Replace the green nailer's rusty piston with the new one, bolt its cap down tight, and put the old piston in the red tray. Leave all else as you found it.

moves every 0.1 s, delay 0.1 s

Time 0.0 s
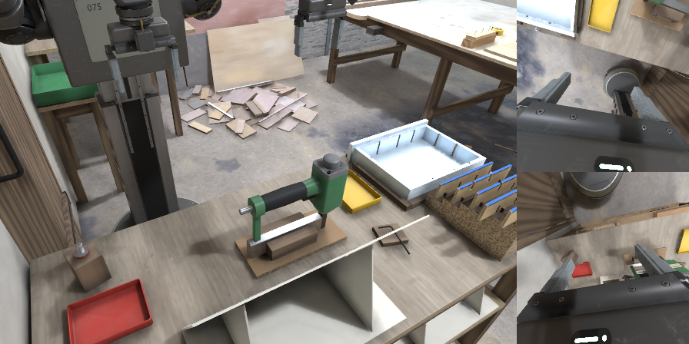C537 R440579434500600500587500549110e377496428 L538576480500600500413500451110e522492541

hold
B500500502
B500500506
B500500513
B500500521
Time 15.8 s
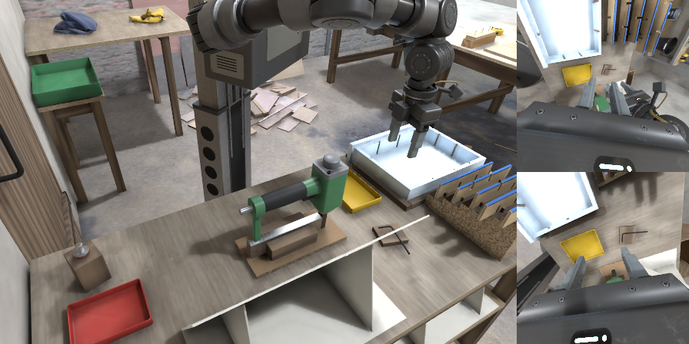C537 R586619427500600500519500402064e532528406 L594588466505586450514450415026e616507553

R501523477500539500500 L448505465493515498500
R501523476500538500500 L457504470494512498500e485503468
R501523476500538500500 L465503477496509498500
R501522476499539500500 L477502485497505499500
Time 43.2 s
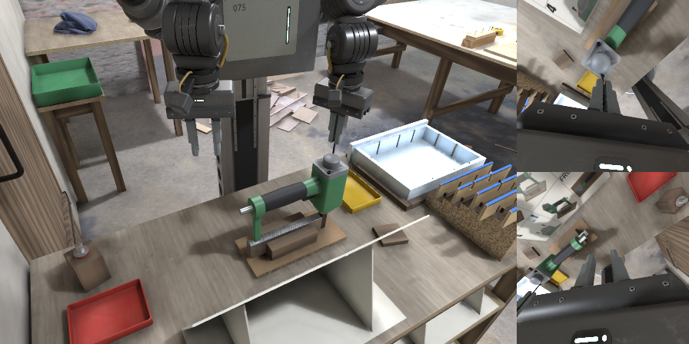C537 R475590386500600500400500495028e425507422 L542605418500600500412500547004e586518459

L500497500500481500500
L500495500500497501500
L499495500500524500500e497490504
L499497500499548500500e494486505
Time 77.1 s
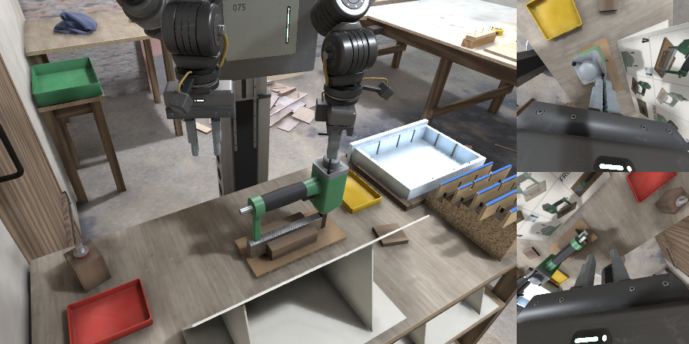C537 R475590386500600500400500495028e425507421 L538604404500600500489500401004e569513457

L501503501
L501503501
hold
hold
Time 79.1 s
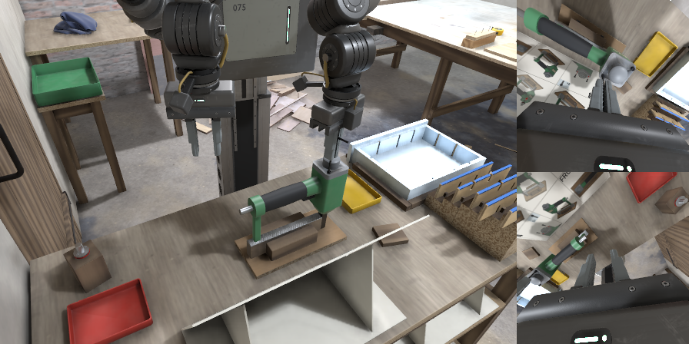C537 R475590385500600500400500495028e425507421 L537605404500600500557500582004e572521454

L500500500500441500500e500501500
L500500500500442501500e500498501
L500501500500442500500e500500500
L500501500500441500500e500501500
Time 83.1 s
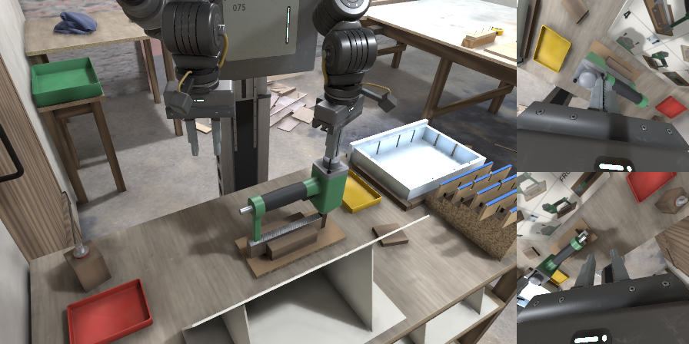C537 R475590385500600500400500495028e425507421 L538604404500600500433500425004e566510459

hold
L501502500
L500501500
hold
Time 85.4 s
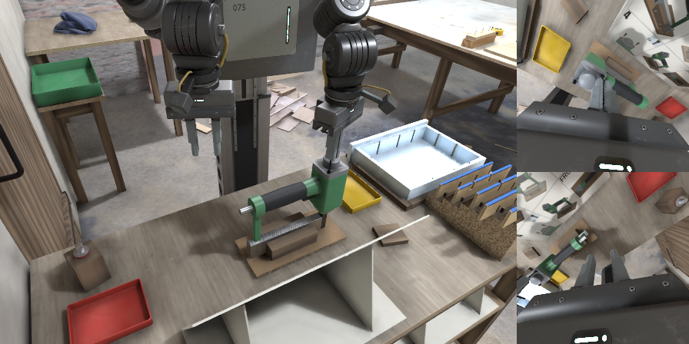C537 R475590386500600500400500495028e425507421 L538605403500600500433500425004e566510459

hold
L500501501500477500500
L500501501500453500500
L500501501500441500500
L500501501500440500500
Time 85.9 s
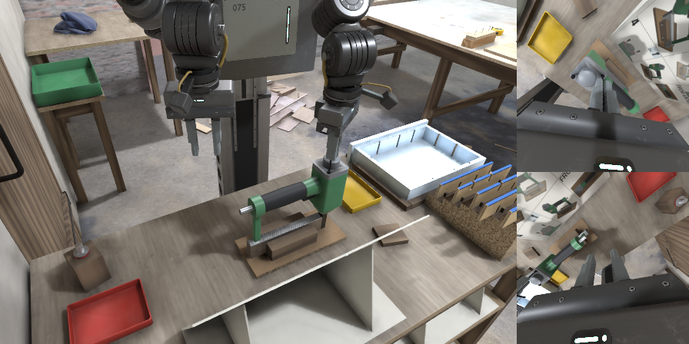C537 R475590385500600500400500495028e425507421 L538605404500600500468500405004e568513457

L500501501500440501500
L500501501500439501500
L500501501500440501500
L500501501500440500500
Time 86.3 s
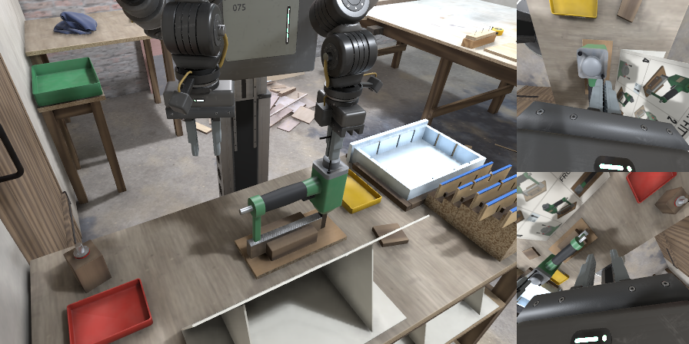C537 R475590385500600500400500495028e425507421 L538605404500600500540500408004e571517455

L500501501500440500500e504508497
L500501501500440500500
L499501501500439500500e500502499
L499501501500439500500e498499500
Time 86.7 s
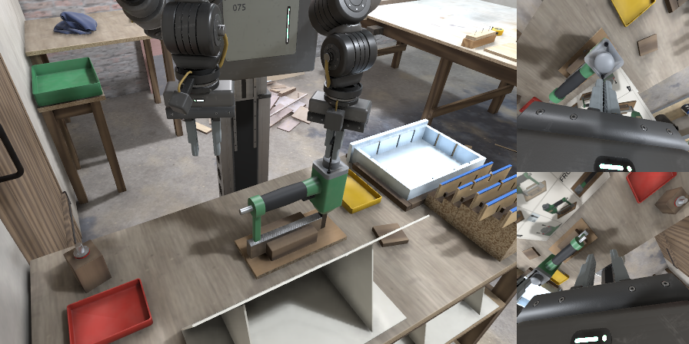C537 R475590385500600500400500495028e425507421 L538605404500600500598500478004e573521454

L499501501500439500500e498499500
L499500501501440500500e499502499
L499500500501440500500e498500500
L499500500501441500500e499501500
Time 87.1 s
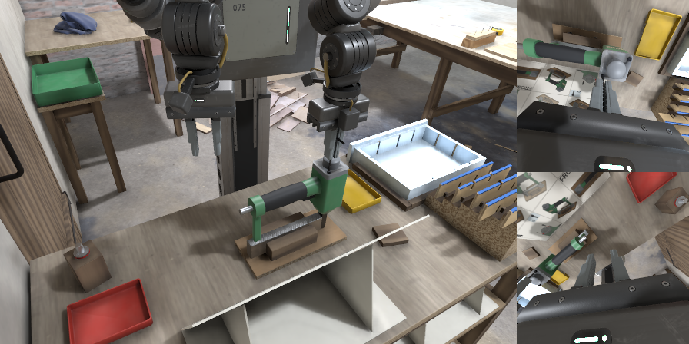C537 R475590385500600500400500495028e425507421 L537605404500600500581500559004e572521454

L499500500500440500500e500501500
L500500500500440500500e500499501
L500500500500441500500e500500500
L500500500500441500500e500501500
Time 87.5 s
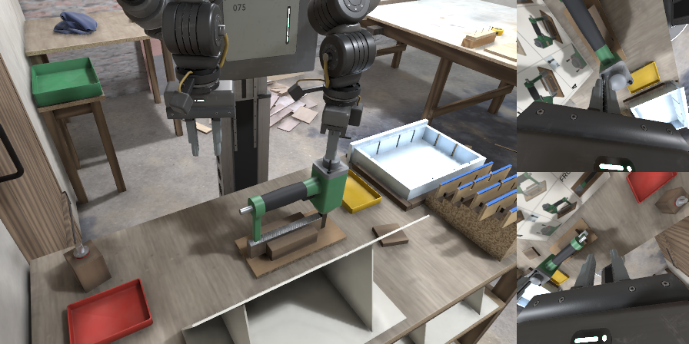C537 R475590385500600500400500495028e425507421 L537605404500600500510500599004e572521454

L500500500500440500500e499500500
L500500500500440500500e500501500
L500500500500440501500e500501499
L501500500500442501500e500499500
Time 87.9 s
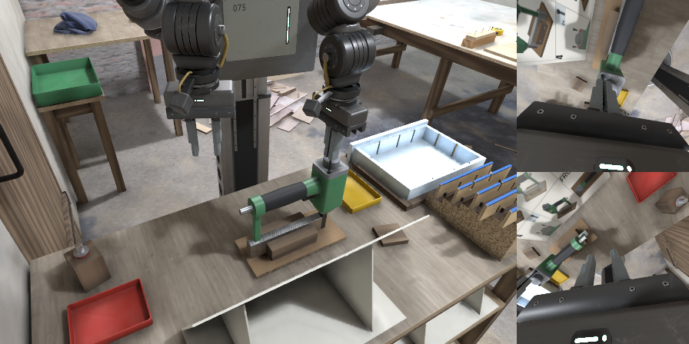C537 R475590385500600500400500495028e425507422 L537605403501600499433501574004e572521454

L501500501501452501500
L500500501501465500500
L500497501501480500500
L500494501500496500500e498494502
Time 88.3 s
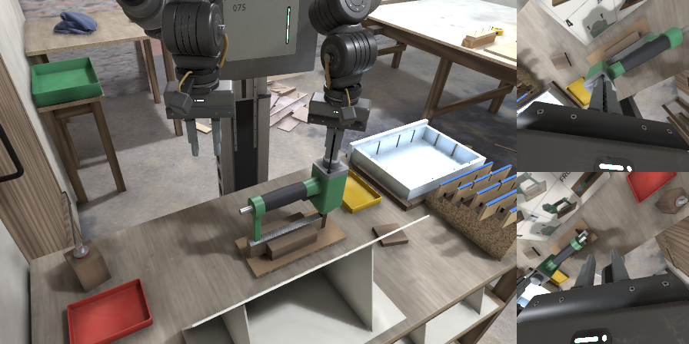C537 R475590385500600500400500495028e425507422 L538605403500600500403500522004e572522453

L500494502500523500500e497488505
L499495502500548500500
L499499501500561500500
L500500499500562500500
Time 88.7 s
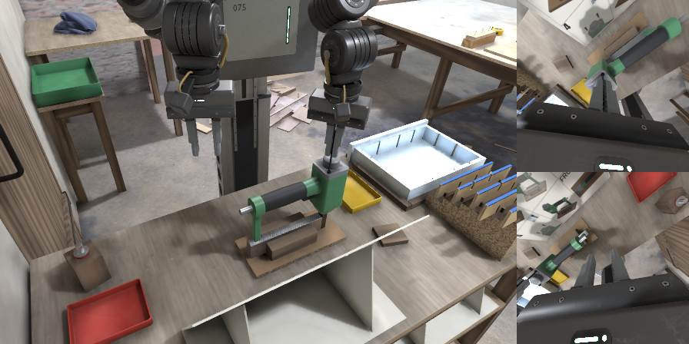C537 R475590386500600500400500495028e425507422 L537603404500600500419500559004e571518455

L500501499500563500500
L500500500500564500500
L500499501499563500500
L500499502500563500500
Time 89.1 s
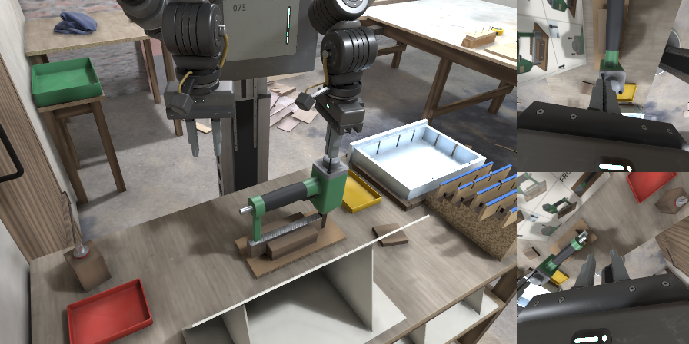C537 R475590385500600500400500495028e425507422 L537603403500600500494500600004e568513457

L500500501500563500500e497494503
L501500501500563500500e500498501
L501500500500563500500e502500500
L501500500500564500500e501500500
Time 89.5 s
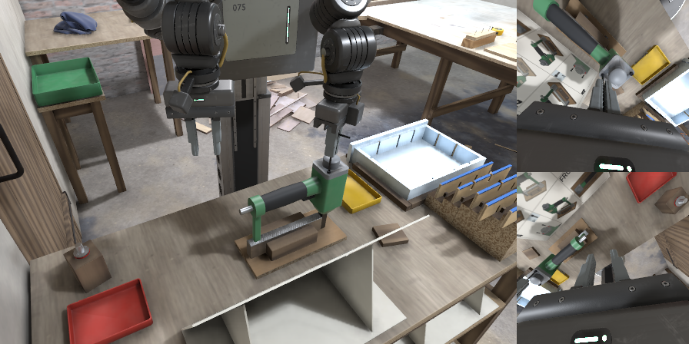C537 R475590385500600500400500495028e425507421 L537603404500600500574500567004e567511458

L500500500500563500500e501501500
L500499501500563500500e501500500
L501499500500563500500e501500500
L501500500500564500500e500499500
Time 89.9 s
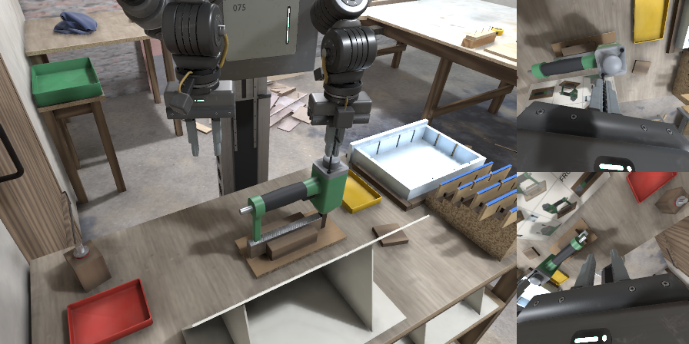C537 R475590385500600500400500495028e425507421 L538603404500600500599500486004e567511458

L501501500500564500500e500500500
L501500500500563500500e500500500
L501499500500563500500e500500500
L500499500500564500500e499499500
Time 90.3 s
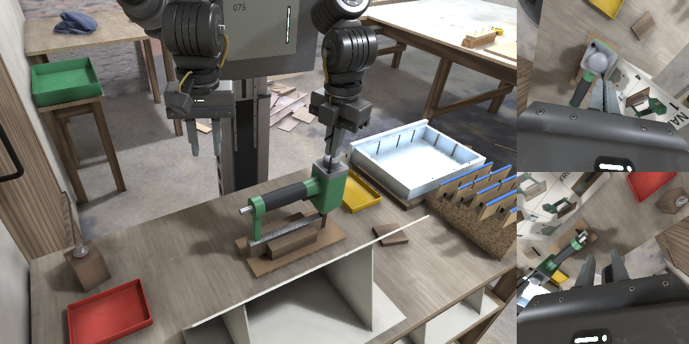C537 R475590385500600500400500495028e425507421 L538603404500600500552500414004e567511458

L500500500500564500500e500500500
L500500500500564500500e500502499
L500500500500564500500
L500500499500559500500
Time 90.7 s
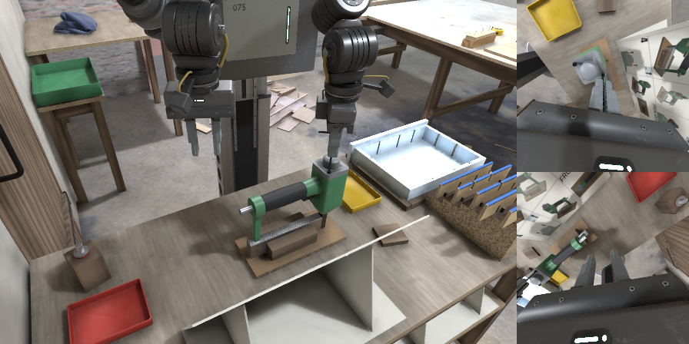C537 R475590385500600500400500495028e425507422 L538603404500600500466500406004e567511458

L499501500500539500500
L499502501500516500500
L500503500500503500500
L501504499
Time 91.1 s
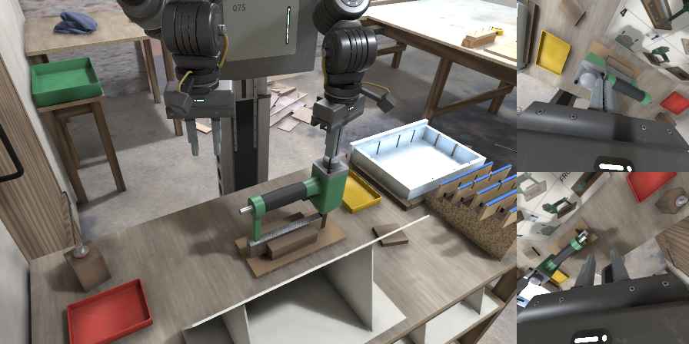C537 R475590386500600500400500495028e425507422 L538604404500600500428500431004e565509459

hold
L501503500
hold
hold
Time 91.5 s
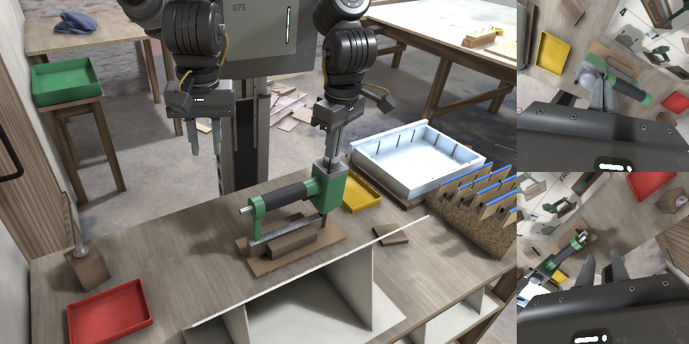C537 R475590386500600500400500495028e425507422 L538604404500600500427500431004e565510459

L501502499
L501501499
hold
L501501499
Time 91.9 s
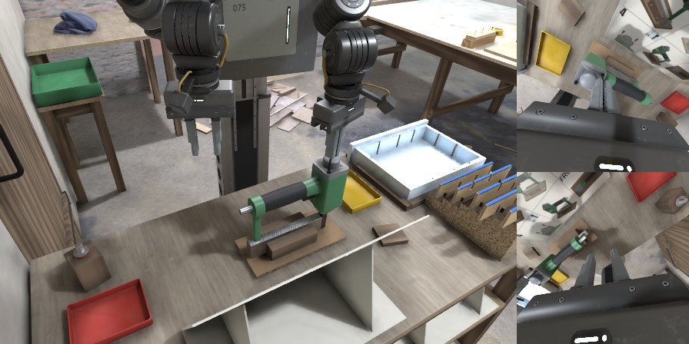C537 R475590386500600500400500495028e425507422 L538604403500600500427500431004e565510459

hold
L501500499
L501501500
L500502500
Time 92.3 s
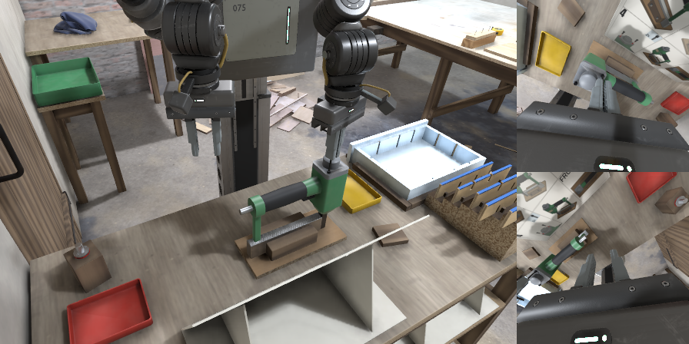C537 R475590386500600500400500495028e425507422 L538604403500600500428500431004e565510459

hold
hold
hold
L500500500500477500500
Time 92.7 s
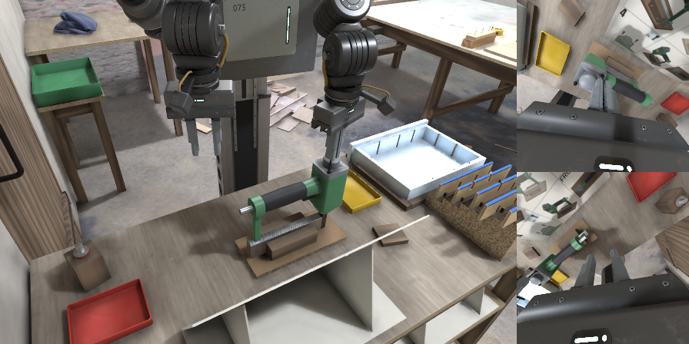C537 R475590385500600500400500495028e425507422 L538605403500600500428500431004e565510459

L501500500500453500500
L501500501500441500500
L500500501500440500500
L500500501500440500500
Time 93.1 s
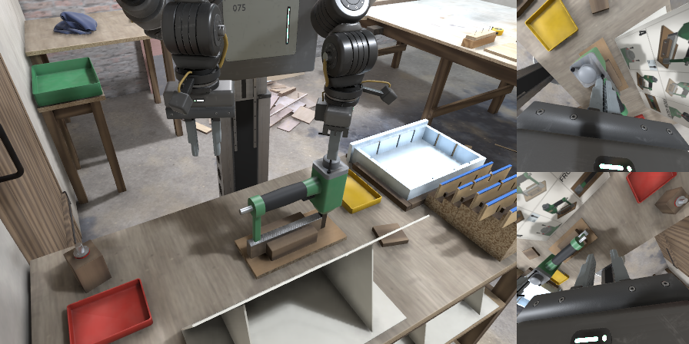C537 R475590385500600500400500495028e425507422 L538605404500600500492500400004e569514457

L500500501500439500500
L500500501499440500500
L500501501499439500500
L500501501500439500500e505509496
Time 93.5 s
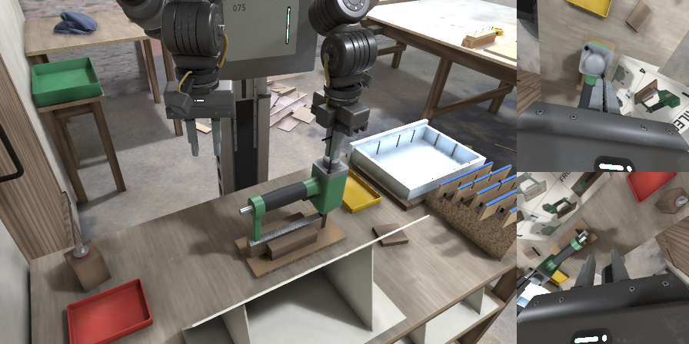C537 R475590385500600500400500495028e425507422 L538605404500600500570500428004e572520455

L500500500500439501500e501503498
L500500500500440500500e499501499
L499500500500440500500e499500500
L499500500500439500500e498499500
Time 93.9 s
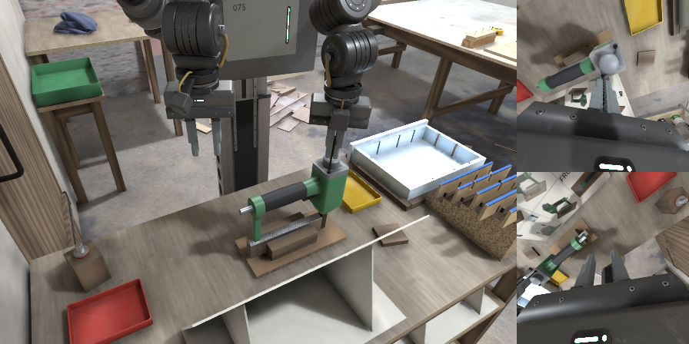C537 R475590385500600500400500495028e425507421 L538605404500600500600500506004e573521454

L500500500500439500500e499501499
L500500500500439500500e499501499
L500500500500439500500e499500499
L500500500500440499500e498501499
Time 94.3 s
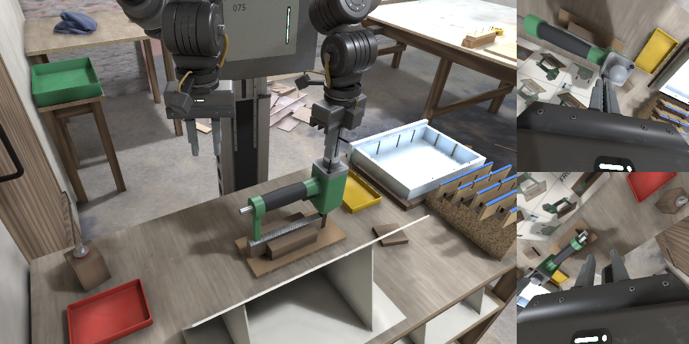C537 R475590385500600500400500495028e425507422 L537605404499600500561500579004e573521454

L500501499500440499500e497501499
L500501499500440500500e497499500
L500500499500439500500e499500500
L501500499500439500500e500500500
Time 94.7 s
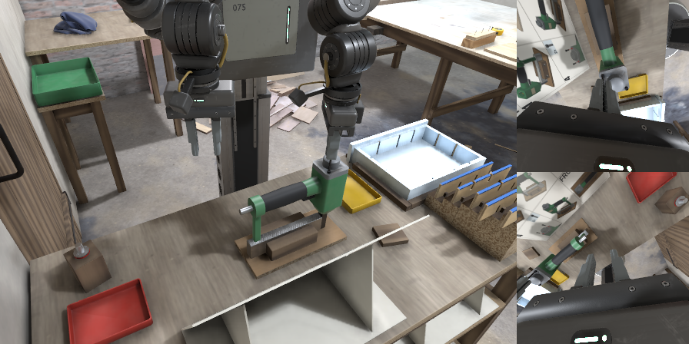C537 R475590386500600500400500495028e425507421 L537605404500600500481500598004e572521454

L501500499500439500500e499499500
L501500499500438500500e500500500
L501501500500441500500e500500500
L501501500500451500500
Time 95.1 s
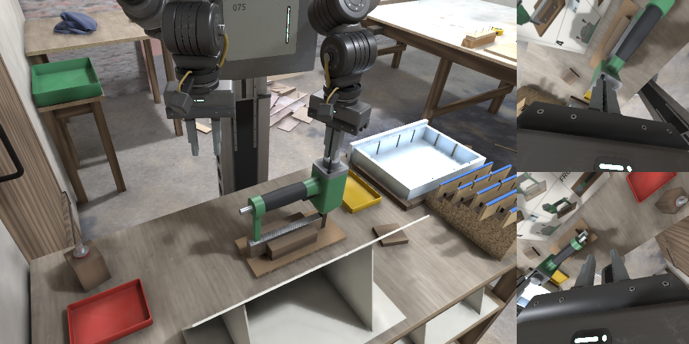C537 R475590386500600500400500495028e425507421 L538605403500600500414500552004e572521454

L501500500500464500500
L500498500500480500500
L500496500500496500500
L500495500500523500500
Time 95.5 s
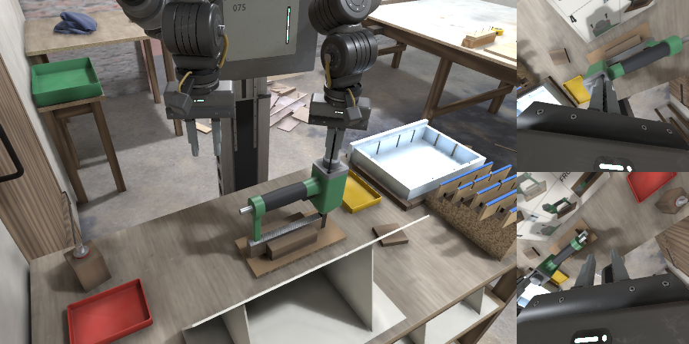C537 R475590385500600500400500495028e425507421 L538604403500600500402500522004e572522453

L500495500499548500500
L499498501499561500500
L500500501500563500500
L500500501500563500500
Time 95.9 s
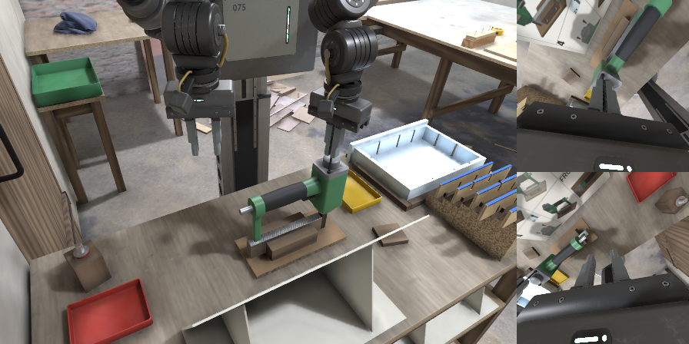C537 R475590386500600500400500495028e425507421 L537603403500600500443500582004e571518455

L500499501500563500500
L500499502500563500500e491484507
L500499501500563500500
L500499501500563500500e494492504
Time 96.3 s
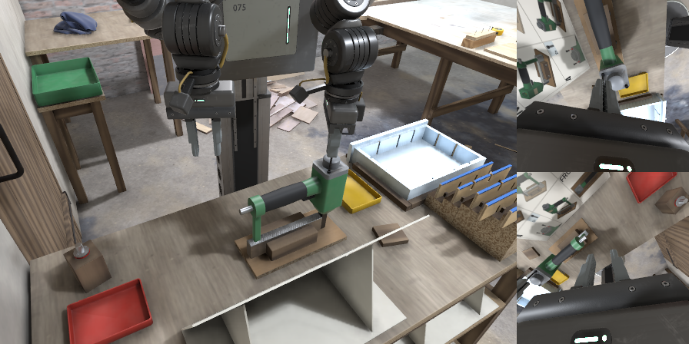C537 R475590385500600500400500495028e425507421 L538603404500600500517500599004e569514457

L500500501499564500500e499498501
L500500500499563500500e502501500
L501500500500563500500e501500500
L501500501500563500500e500499500
